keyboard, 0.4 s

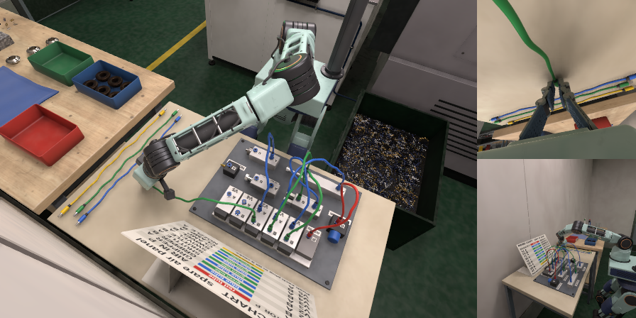R -268 762 442, -39 88 29, -60 0 -80, 11. Base. Camera 1651, 3 82 57, 100 -4 0

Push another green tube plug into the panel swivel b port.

> d2 r26 w1 k1 l2 x11
